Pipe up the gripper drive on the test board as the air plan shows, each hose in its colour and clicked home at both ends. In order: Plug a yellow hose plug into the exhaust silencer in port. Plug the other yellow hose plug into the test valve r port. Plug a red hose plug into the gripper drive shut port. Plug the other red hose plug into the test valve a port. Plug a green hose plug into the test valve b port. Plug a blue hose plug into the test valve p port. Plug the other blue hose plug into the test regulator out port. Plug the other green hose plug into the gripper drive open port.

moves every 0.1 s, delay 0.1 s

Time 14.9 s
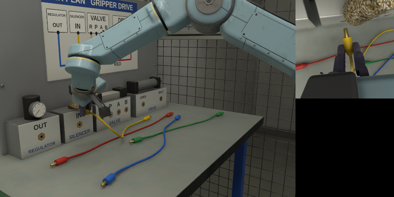C512 R454555452482581556553460575015e538482411

hold
hold
hold
hold
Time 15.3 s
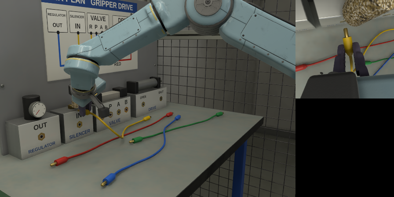C512 R454555452483581556553459574015e538482411

hold
R501507502
R502515505
R504524508500501499500
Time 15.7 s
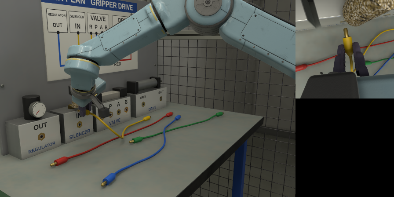C512 R454556452483581556553460574015e537483411

R504528509499501499500e496515511
R501525510
R497517511
R495508508
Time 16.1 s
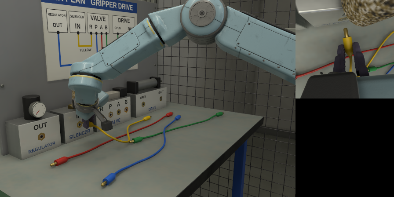C512 R455567456484581556553460574015e536489415

R494503506
R493500505
R492499505
R491500505
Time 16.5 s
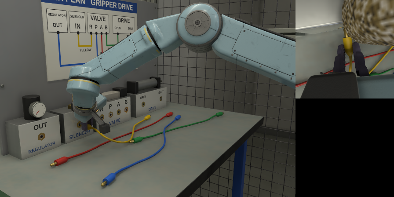C512 R453569459484581556554460574015e534493416

R491501506
R489501508
R489500508
hold
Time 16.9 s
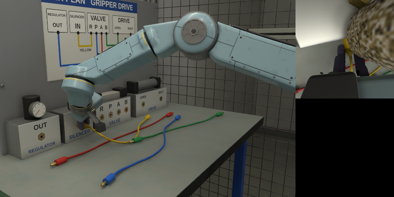C512 R450569461485582556554460574015e532498416

hold
R498500502
R501500500
R501500499
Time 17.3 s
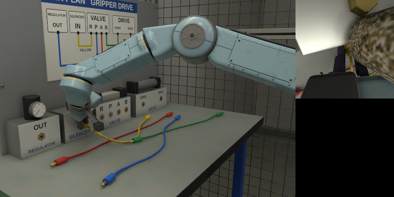C512 R449569462485582556554459574015e532499416

R501500499
hold
hold
R501500499500500500513
hold
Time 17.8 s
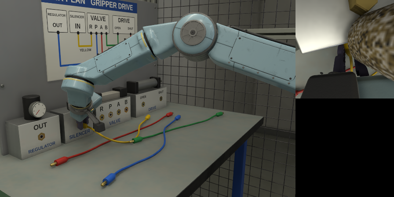C512 R449569462484581556553460574015e532498416

hold
hold
hold
hold
R501497497
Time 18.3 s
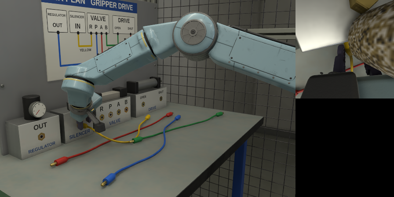C512 R449569461484581556553460574028e532498416

R501491492
R504486489498503501500
R511486491496510502500
R518486498495515503500
